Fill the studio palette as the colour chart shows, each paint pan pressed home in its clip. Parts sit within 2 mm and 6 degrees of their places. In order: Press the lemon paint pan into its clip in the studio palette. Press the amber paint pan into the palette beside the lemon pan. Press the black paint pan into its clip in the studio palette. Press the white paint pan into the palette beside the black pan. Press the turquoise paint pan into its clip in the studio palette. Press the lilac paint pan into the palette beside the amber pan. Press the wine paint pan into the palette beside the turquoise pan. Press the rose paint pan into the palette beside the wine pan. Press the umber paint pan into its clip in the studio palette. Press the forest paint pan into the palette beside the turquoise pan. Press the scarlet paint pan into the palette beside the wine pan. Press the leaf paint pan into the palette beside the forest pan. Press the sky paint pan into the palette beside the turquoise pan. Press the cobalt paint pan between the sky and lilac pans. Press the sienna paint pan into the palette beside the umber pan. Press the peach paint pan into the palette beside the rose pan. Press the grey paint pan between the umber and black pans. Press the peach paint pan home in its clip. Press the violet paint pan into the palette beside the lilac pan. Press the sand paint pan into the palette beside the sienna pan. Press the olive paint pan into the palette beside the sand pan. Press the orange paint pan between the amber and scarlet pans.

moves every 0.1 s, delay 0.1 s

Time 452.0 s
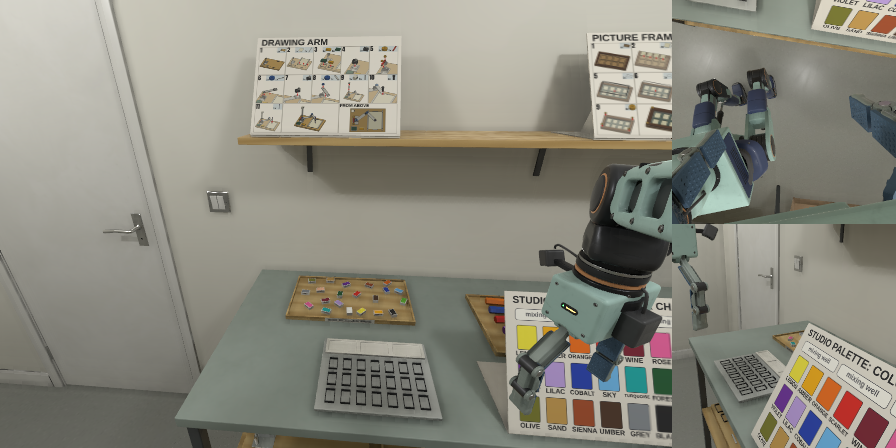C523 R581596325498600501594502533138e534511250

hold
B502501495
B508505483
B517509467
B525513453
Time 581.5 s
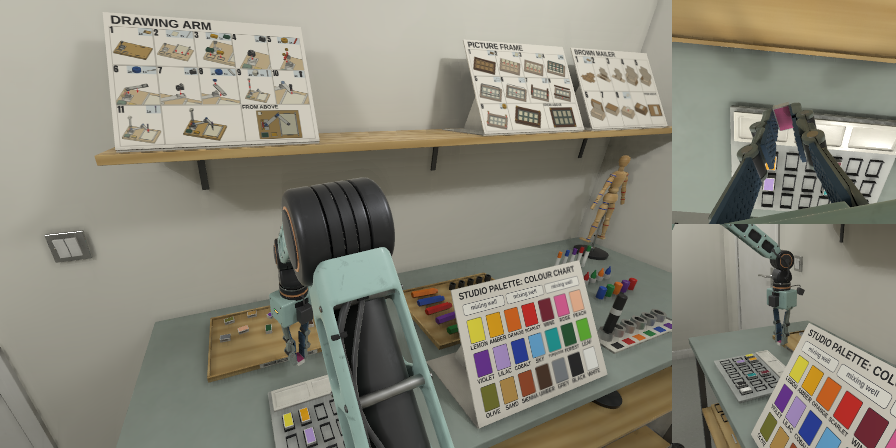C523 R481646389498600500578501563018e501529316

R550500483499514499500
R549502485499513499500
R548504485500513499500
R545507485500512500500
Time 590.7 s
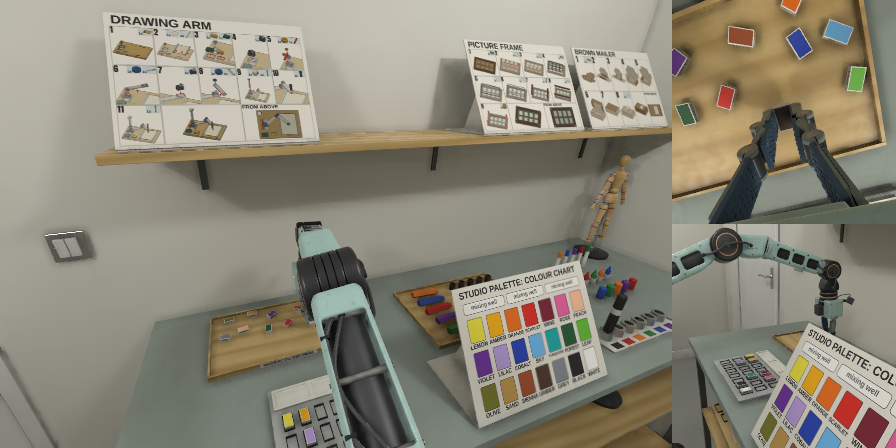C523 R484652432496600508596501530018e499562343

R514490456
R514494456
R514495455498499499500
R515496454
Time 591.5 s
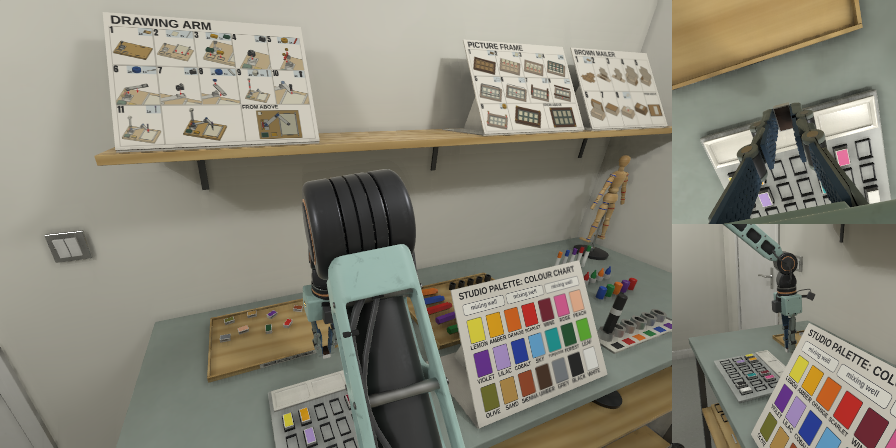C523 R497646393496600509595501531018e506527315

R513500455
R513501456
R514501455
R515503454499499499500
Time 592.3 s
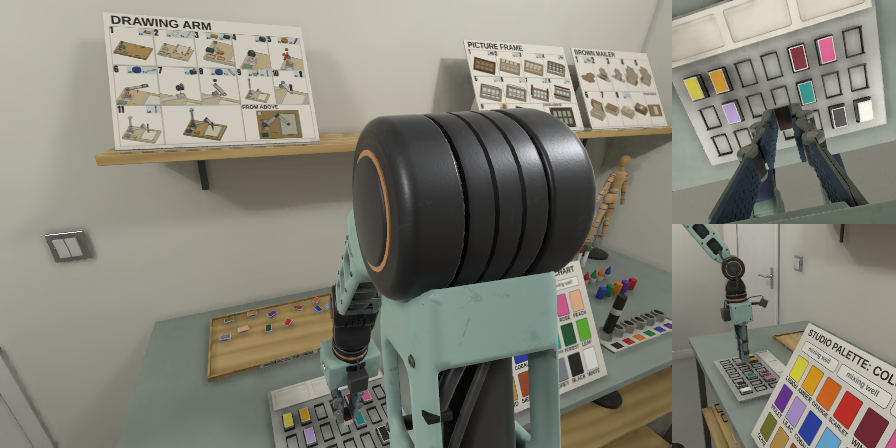C523 R509649353496600508594501533018e516513288

R505519484
R502515495
R501510499
R500505500
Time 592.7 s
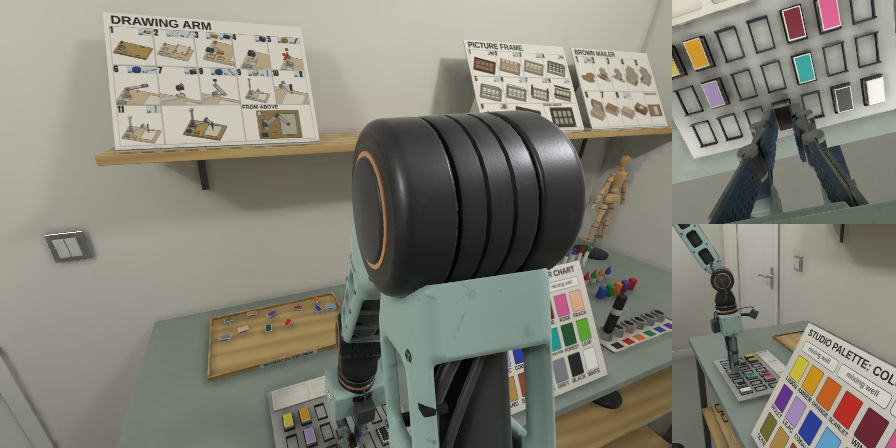C523 R511657347497600507594501533018e516513289

R500502500
R500501500
hold
hold
hold
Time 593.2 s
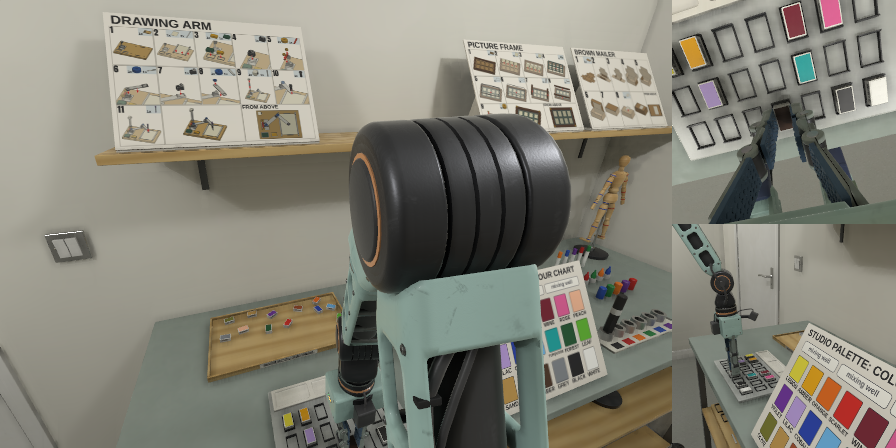C523 R511658347497600508594501533018e516514291

R500501500
R499501500
R499502500
R500502500
R500502500
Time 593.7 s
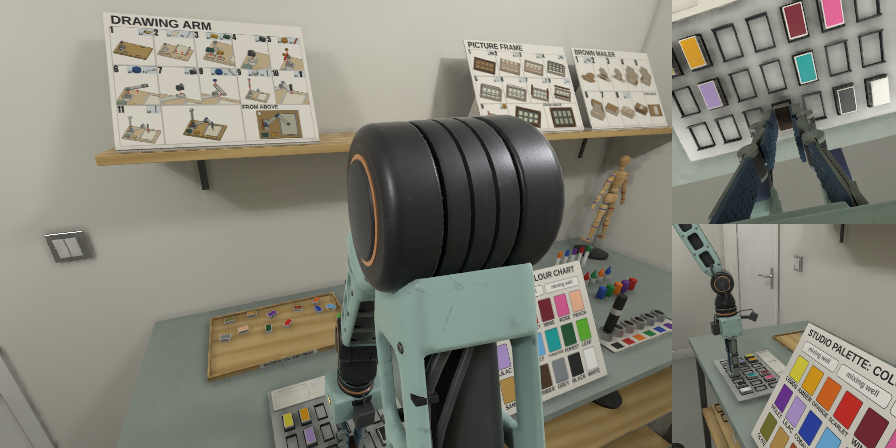C523 R510658347497600508594501533018e515514291

R500502500
R500502500
R500502500
R499503500
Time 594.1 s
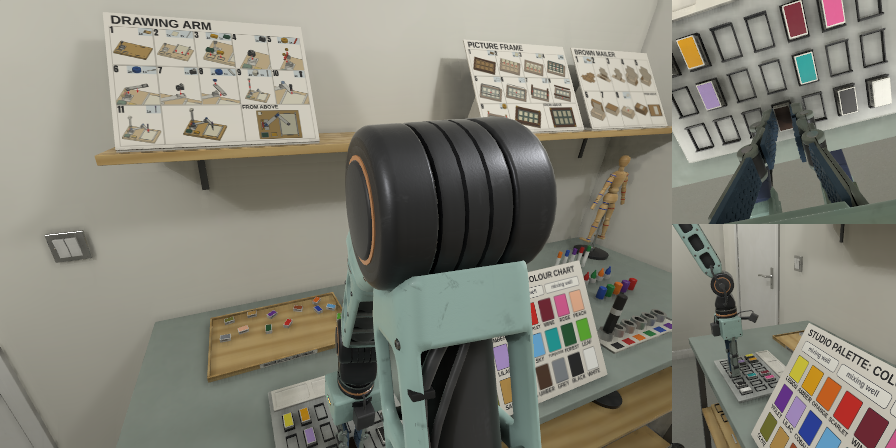C523 R510659347497600508594501533018e515514292

R499503500
R499503500
R499504500
R500505500
R500506500
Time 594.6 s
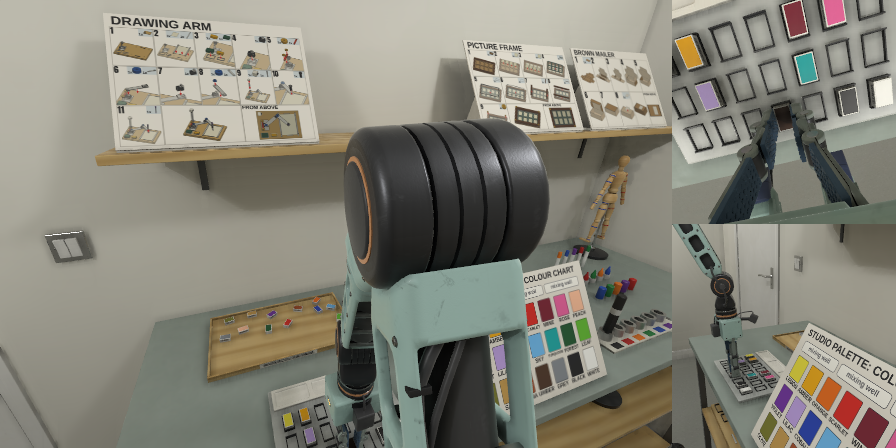C523 R510660347497600508594501533018e515514293

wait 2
R500504501
R499502501
R499500500
R499499500
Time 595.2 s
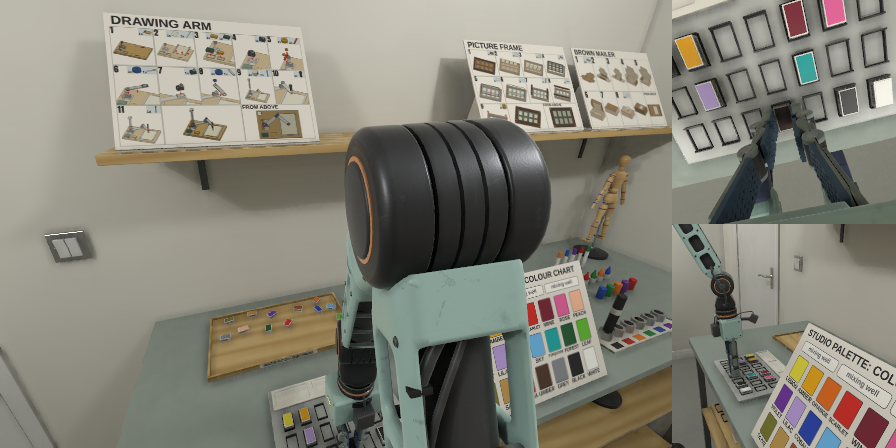C523 R510660347497600507594501533018e515514293

hold
R499498500
hold
hold
hold
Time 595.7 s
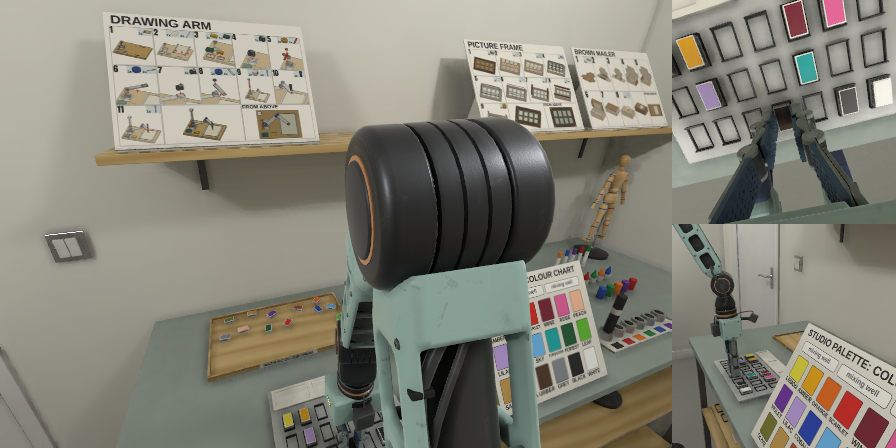C523 R510659347497600508594501533018e515514292

R501498500
R501495500
R501492500
R501491500
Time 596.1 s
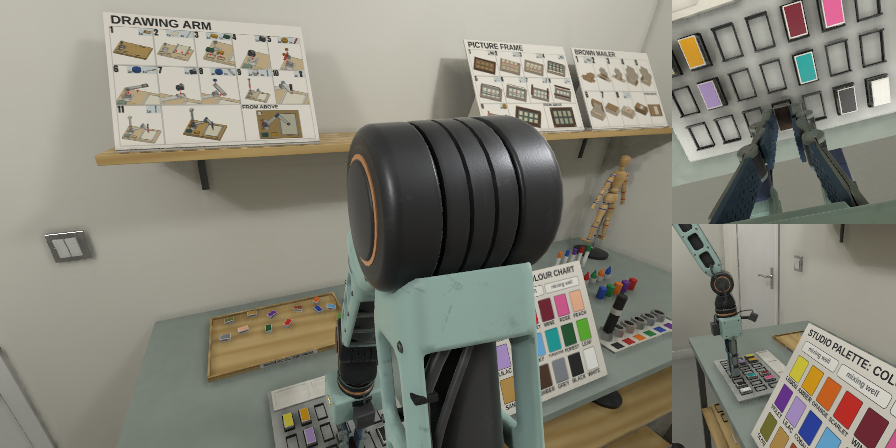C523 R510658347497600508594501533018e515514291

R500491500
R499492500
R499498500
R500505500
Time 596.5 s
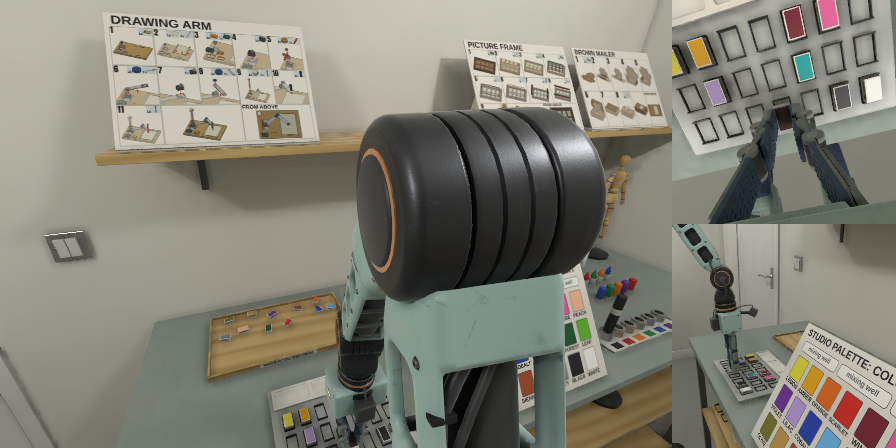C523 R510654347497600508594501533018e517513287

R500508501
R500507501
R500506500
R500505500
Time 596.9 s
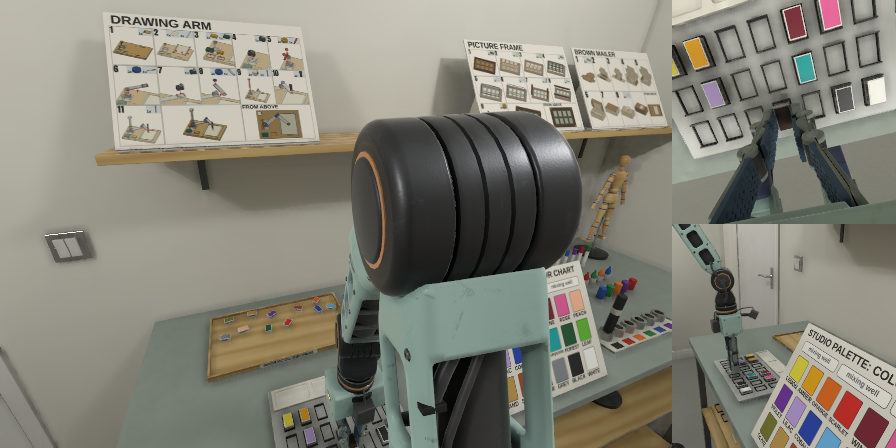C523 R510657347497600507594501533018e516513290

R500503500
R500502500
R500503499
R500503499
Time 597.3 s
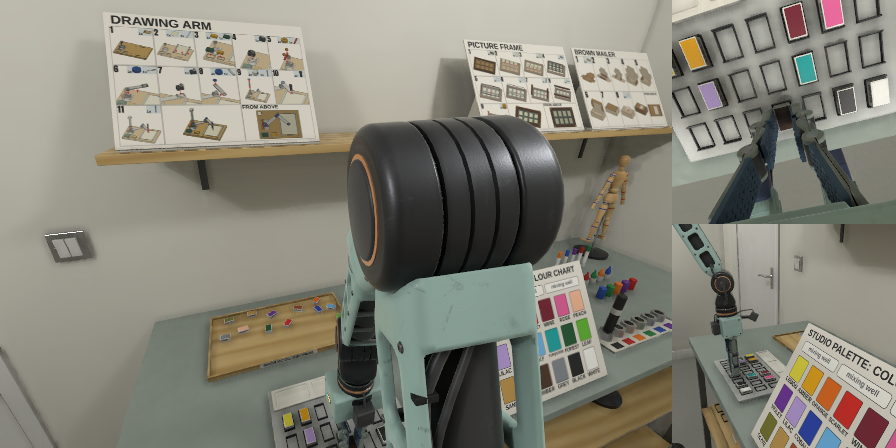C523 R510658347497600508594501533018e515514291

R500502500
R500502500
R500503500
R500503500
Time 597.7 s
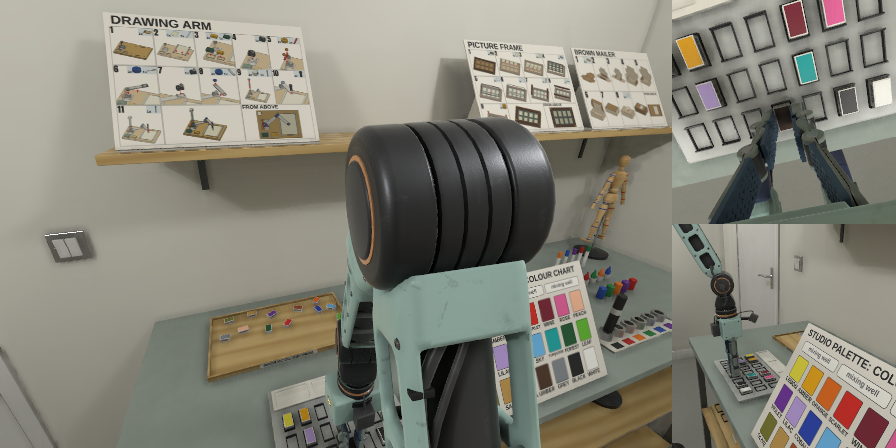C523 R510660347497600508594501533018e515514292

R500503500
R500504500
R500506500
R500507500
